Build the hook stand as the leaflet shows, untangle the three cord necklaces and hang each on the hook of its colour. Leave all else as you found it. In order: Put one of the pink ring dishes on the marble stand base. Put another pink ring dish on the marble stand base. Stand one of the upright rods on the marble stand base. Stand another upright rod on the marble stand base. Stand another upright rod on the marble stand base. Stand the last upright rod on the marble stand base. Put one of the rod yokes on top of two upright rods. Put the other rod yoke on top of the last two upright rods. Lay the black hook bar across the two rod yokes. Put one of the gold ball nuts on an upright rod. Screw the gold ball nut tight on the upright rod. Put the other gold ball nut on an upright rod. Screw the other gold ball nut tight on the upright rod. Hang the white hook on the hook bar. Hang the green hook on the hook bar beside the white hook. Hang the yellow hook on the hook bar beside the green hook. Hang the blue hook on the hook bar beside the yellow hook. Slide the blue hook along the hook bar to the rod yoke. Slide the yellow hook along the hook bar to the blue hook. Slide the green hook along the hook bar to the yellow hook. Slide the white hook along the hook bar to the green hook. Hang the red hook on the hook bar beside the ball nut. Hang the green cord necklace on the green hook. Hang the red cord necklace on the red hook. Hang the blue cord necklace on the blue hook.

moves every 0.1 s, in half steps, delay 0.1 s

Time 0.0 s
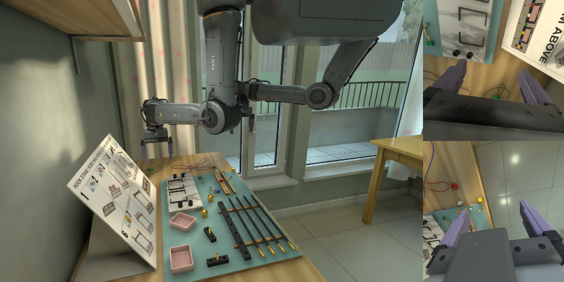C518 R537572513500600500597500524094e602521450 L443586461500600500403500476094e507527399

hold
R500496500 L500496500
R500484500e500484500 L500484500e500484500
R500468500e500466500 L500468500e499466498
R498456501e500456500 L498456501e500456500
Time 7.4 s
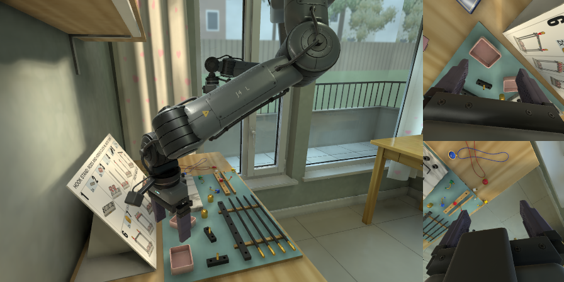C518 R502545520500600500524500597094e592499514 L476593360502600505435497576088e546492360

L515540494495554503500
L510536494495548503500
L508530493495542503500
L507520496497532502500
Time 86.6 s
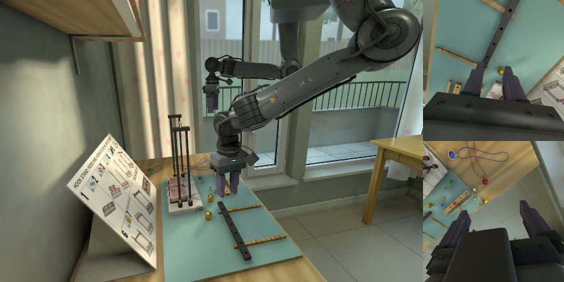C518 R502544520500600500524500597094e592499514 L512594392499600501407499463036e581487363

L513562479496532498500
L508540486497520499500
L504518495499510498500
L502504499
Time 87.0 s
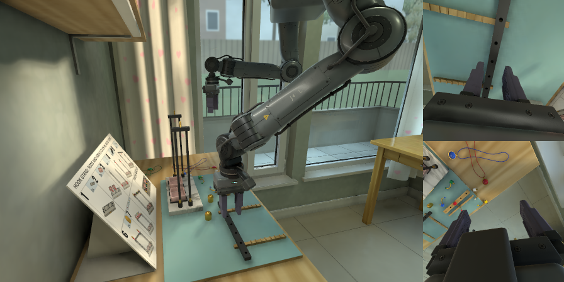C518 R502545520500600500524500597094e592499514 L514602389500600500403500476036e574488360

L500500500500500500500
hold
L500502500
L501516502
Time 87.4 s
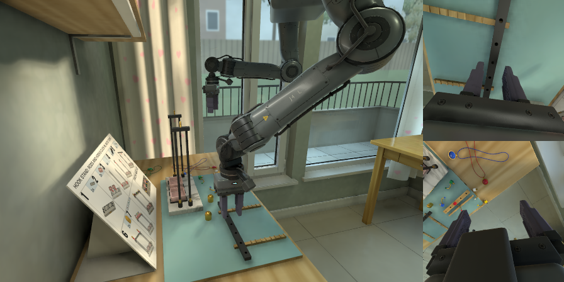C518 R502544520500600500524500597094e592499514 L514603389500600500403500476036e574488360

L502532503
L502538503
L500534500
L500530500
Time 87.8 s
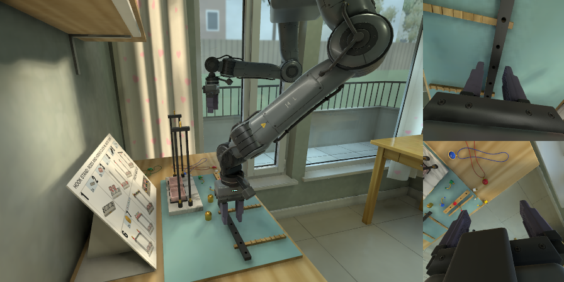C518 R502544520500600500524500597094e592499514 L514610389500600500403500476036e570490362

L500526500
L500514500
L500504500
hold
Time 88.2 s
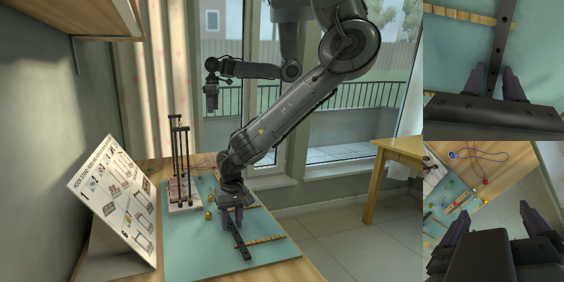C518 R502544520500600500524500597094e592499514 L514613389500600500403500476036e568491363

L500500500500500500473
hold
hold
hold
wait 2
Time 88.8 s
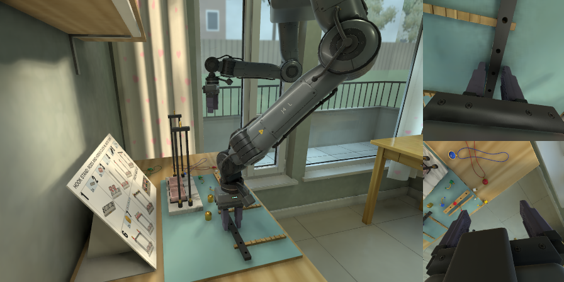C518 R502544520500600500524500597094e592499514 L514613389500600500403500476018e568491363

hold
hold
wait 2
L501472502
L499444503
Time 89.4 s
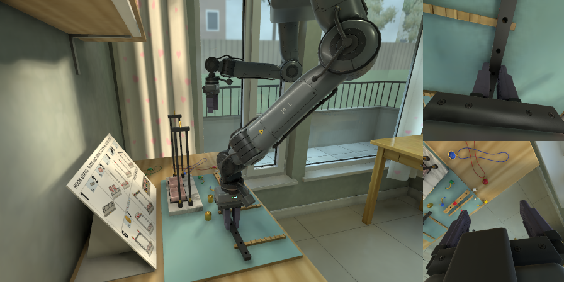C518 R502544520500600500524500597094e592499514 L514611390500600500403500476018e570490362

L498432508499500503500
L492428523498500508500
L487424545496498514500
L481422562495498519500
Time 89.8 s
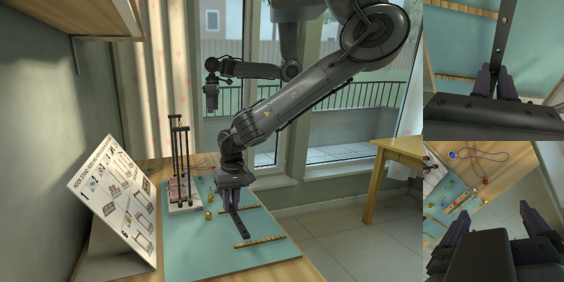C518 R502545520500600500524500597094e592499514 L513595395494600498403494475018e577486357

L477418571494498522500
L475414572496498521500
L470412568497500515500
L468410565500502512500e448506482
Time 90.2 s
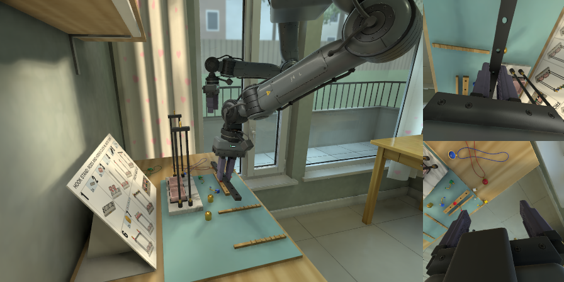C518 R502545520500600500524500597094e592499514 L507574412479598495406478475018e572484351

L465406560501502509500e442508488
L466406557502504503500e438508492
L461406553503506501500e446512503
L459404549504506500500
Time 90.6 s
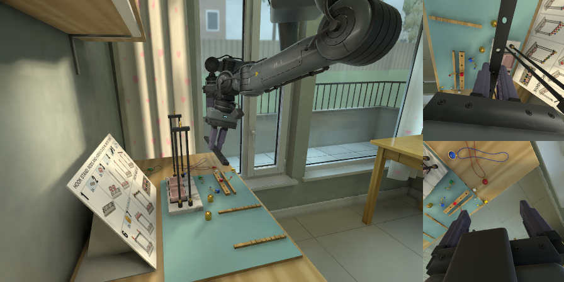C518 R502545520500600500524500597094e592499514 L499553424476597498405476478018e559485349

L460406551505504497500
L455408549506504494500
L447414547505504493500
L446428546504504491500
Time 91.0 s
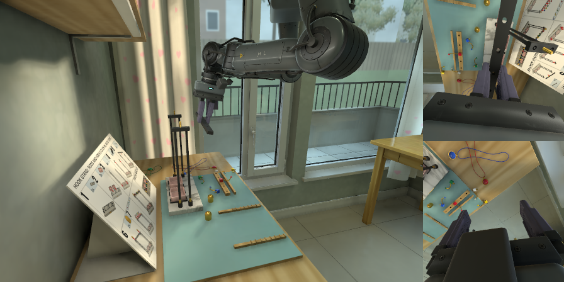C518 R502545520500600500524500597094e592499514 L490535434480598502404481480018e555493362

L443450538503500489500
L444474528499498487500
L444500519498496485500
L441514514497494483500
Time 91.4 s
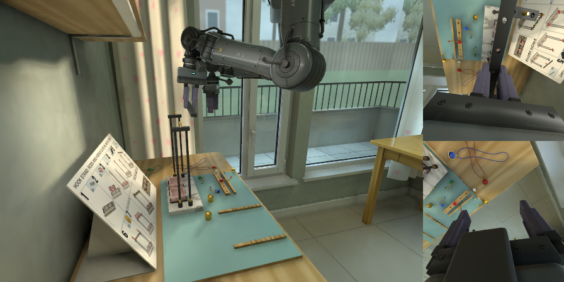C518 R502544520500600500524500597094e592499514 L478529440490600502403491479018e547499381

L449518511497494483500
L458516511497496488500
L477510504499496494500
hold
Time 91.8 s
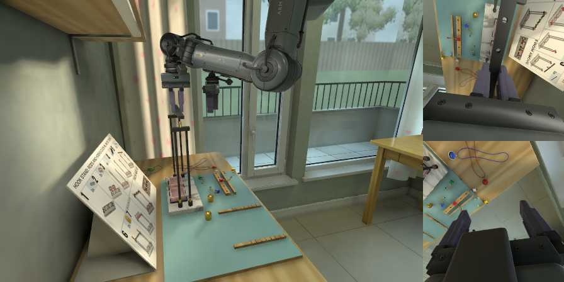C518 R502544520500600500524500597094e592499514 L469532443500600500403500475018e540499392

hold
hold
hold
L500504500
L500508500
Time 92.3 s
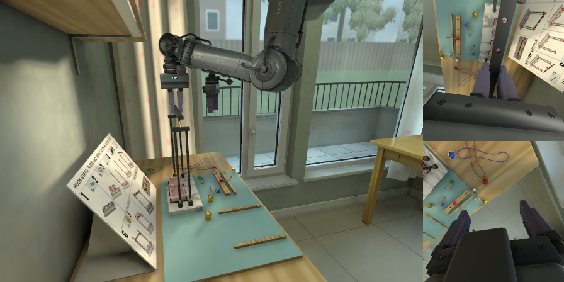C518 R502544520500600500524500597094e592499514 L469533442500600500403500475018e540499392

L500512500
L500512500
L500510500
L500510500
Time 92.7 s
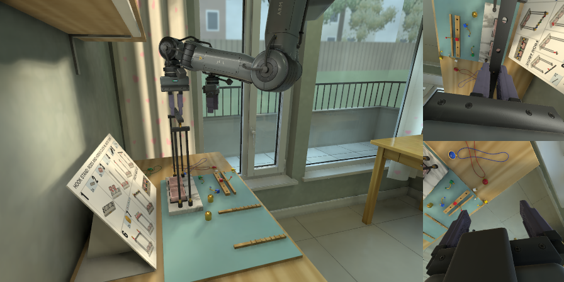C518 R502544520500600500524500597094e592499514 L469535442500600500403500475018e541499392

L500510500
L500510500
L500510500
L498510501
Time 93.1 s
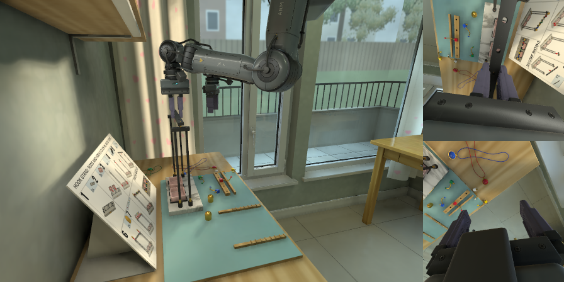C518 R502544520500600500524500597094e592499514 L469538442500600500403500475018e542500392

L498510501
L500508500
hold
L500502500
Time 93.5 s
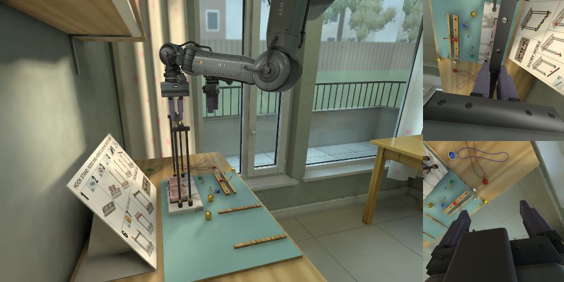C518 R502544520500600500524500597094e592499514 L469539442500600500403500475018e542500393

hold
hold
L500500500
hold
hold
hold
L500500500500500500514
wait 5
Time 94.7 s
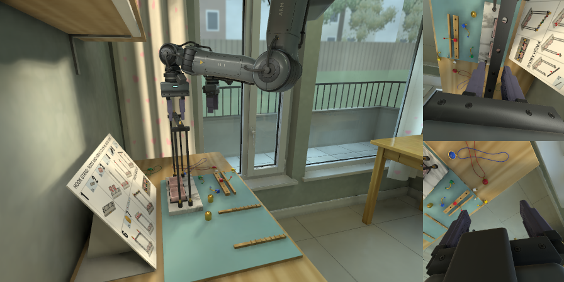C518 R502544520500600500524500597094e592499514 L469539442500600500403500475032e542500393

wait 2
L500482500505500509500
L500466500512500516510
L503464498513500518500
L509470499511496515500
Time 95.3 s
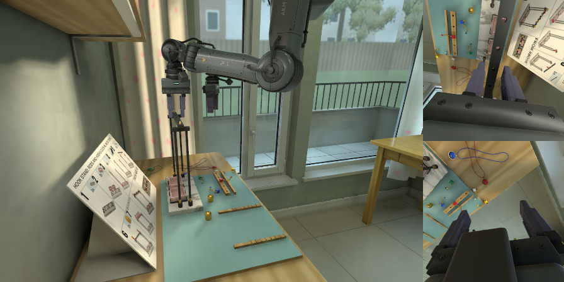C518 R502544520500600500524500597094e592499514 L469534442492600506403494475032e547500390

L528478496509490511500
L549490492507486508500
L567496489507480505500
L575500489506476503500
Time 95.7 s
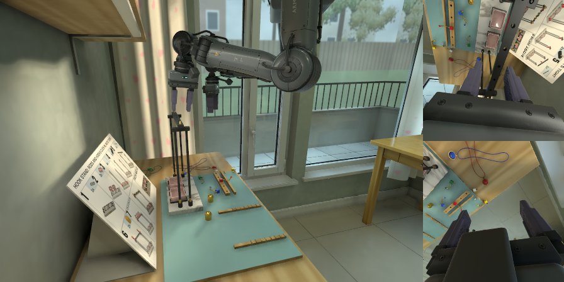C518 R502544520500600500524500597094e592499514 L479530441483598511407488464042e556498381

L572516488505478501500
L562536487503480501500
L553562488497478499500
L545586486495478499500
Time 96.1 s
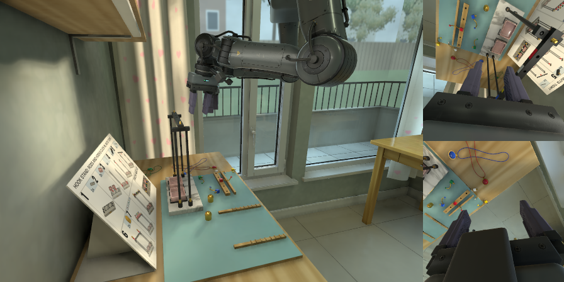C518 R502545520500600500524500597094e592499514 L493538438480598509415488449042e562493366

L533604485492480498500
L528614488490484494500
L518616487490486494500
L515616486493486492500
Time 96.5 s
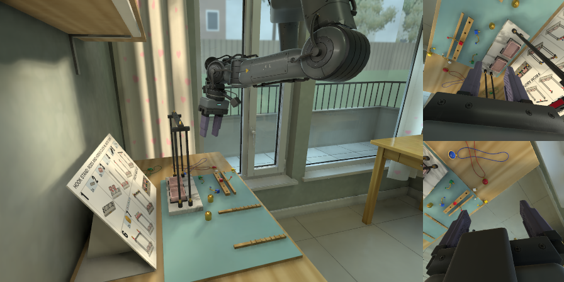C518 R502544520500600500524500597094e592499514 L499562435482598500422486439042e562493366

L509616483497488490500
L507616484497488488500
L501614481501490486500e520514586
L493606481504492484500
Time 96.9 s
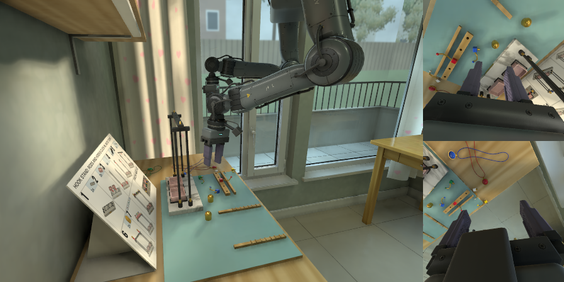C518 R502545520500600500524500597094e592499514 L500588431492600497427492432042e569497383

L496584486505494485500
L497556490504496491500
L499528494502498496500
L501508497502500499500
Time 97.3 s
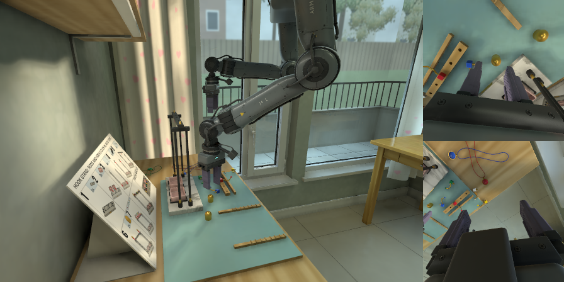C518 R502544520500600500524500597094e592499514 L499602429500600500429500430042e567498392

hold
hold
L498518501
L497536499
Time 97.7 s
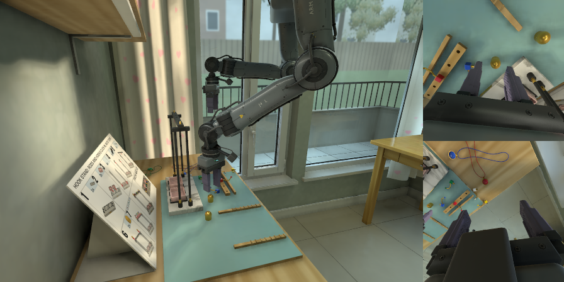C518 R502544520500600500524500597094e592499514 L499602429500600500429500430042e566498393

L495540499
L495538499
L495534499
L495528499
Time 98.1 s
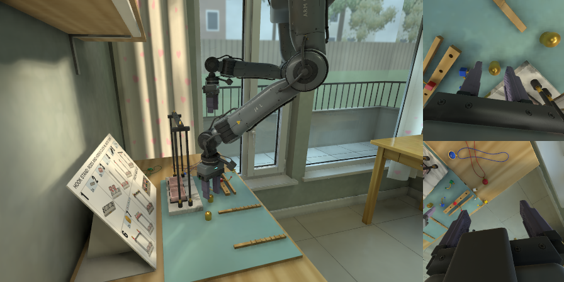C518 R502544520500600500524500597094e592499514 L499611428500600500429500430042e560499396

L497516499
hold
hold
L502500499500500500471
hold
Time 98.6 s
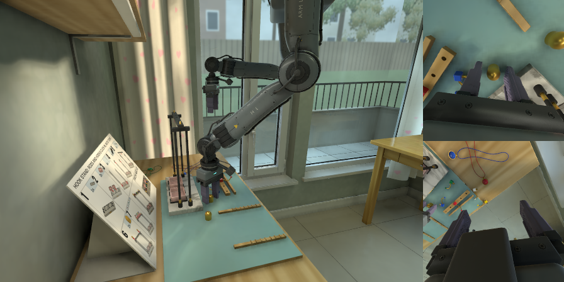C518 R502544520500600500524500597094e592499514 L498614428500600500429500430042e559500396

hold
hold
hold
hold
hold
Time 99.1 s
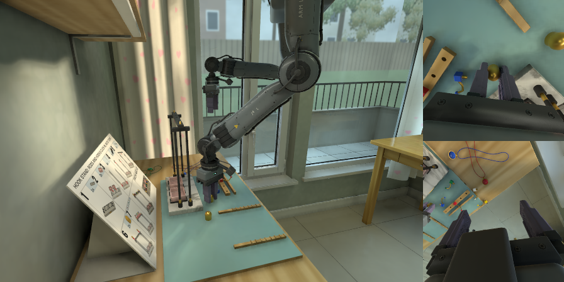C518 R502544520500600500524500597094e592499514 L498614428500600500429500430022e559500396

hold
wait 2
L503480501
L508460502
L520448507
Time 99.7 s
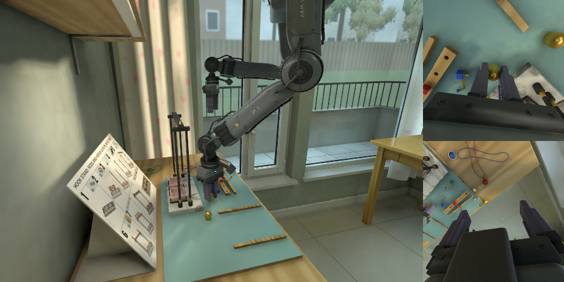C518 R502544520500600500524500597094e592499514 L499608428500600500429500430022e562499395

L528442512499502503500
L519430521496506509500
L506416526493510516500
L493404536491514521500
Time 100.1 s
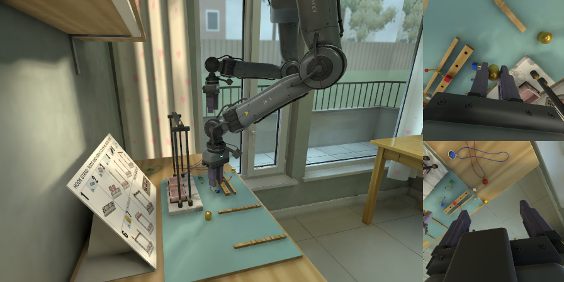C518 R502544520500600500524500597094e592499514 L503591434491600497426491434022e570497386

L486398540492516523500
L480396542496516521500e433498440
L475396540498518517500e414498451
L470398540501520513500e402496462
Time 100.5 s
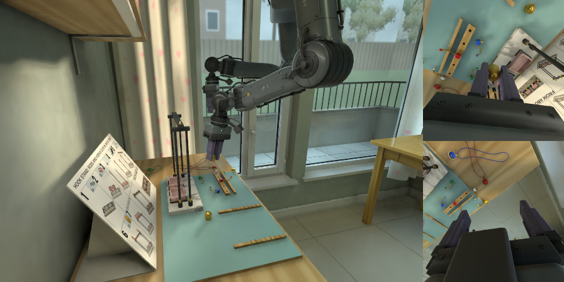C518 R502545520500600500524500597094e592499514 L499569443476597497420478444022e556496372

L467400538502522511500e403492473
L462400538505522504500e425492486
L458402539507522500500e453496499
L453404539506524499500e479504519
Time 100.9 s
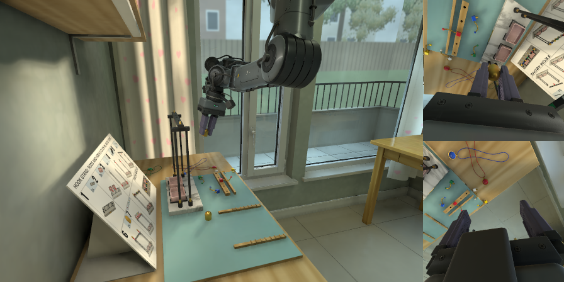C518 R502545520500600500524500597094e592499514 L491549450473596504413477456022e540495368

L451406540507524496500e491510540
L446416543506522494500
L442432543501520490500
L440456540497518488500
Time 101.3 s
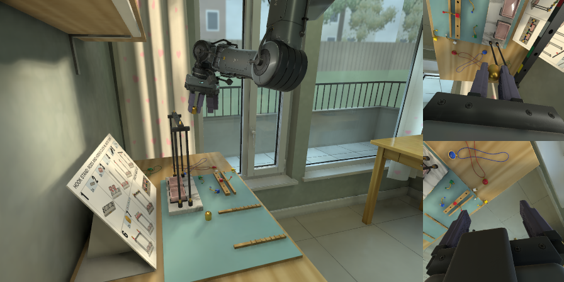C518 R502545520500600500524500597094e592499514 L478530460481597512405485473022e537498381

L441478537494514485500
L442500536487510482500
L440510535484506481500
L448512530485504483500
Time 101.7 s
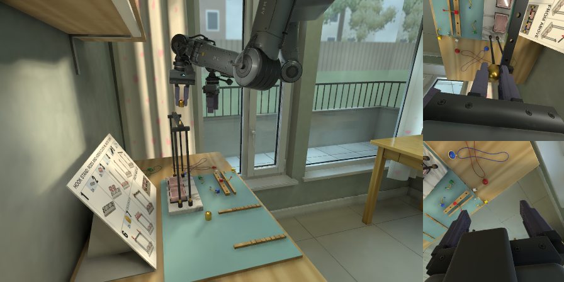C518 R502544520500600500524500597094e592499514 L467530467494600505402495480022e527497401

L462510522490504487500
L480506509496504493500
L494502501
L500500500
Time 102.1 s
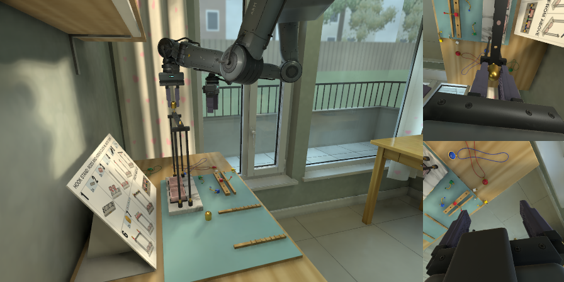C518 R502545520500600500524500597094e592499514 L462531470500600500402500482022e522495408

hold
L500500500
L500504500
L500510500
L500512500
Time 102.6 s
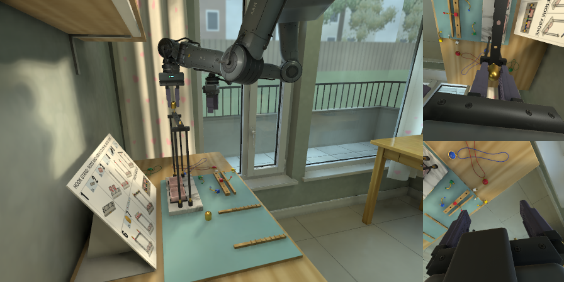C518 R502544520500600500524500597094e592499514 L462532470500600500402500482022e523495409

L500512500
L500510500
L500510500
L500508500
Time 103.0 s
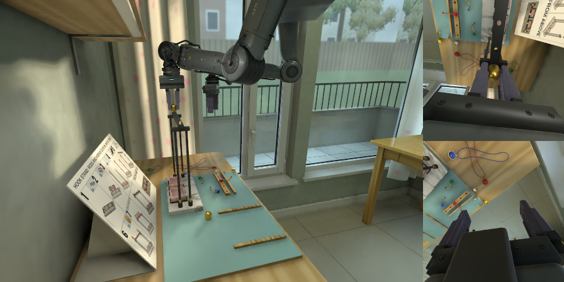C518 R502544520500600500524500597094e592499514 L462534470500600500402500482022e524495409

L500504500
hold
hold
L500504500500544500500
L500504500498588501500
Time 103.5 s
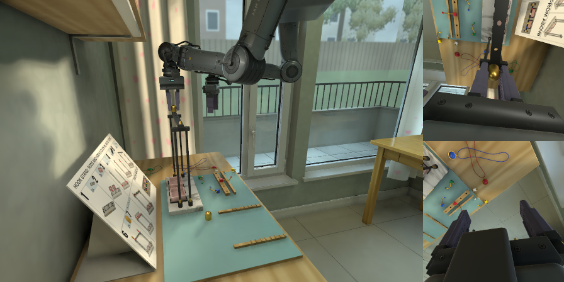C518 R502545520500600500524500597094e592499514 L462535470500600500400500495022e525495409

L500504500498602501500
L500504500500606500500
L500504500501606502500
L500504500501606502500
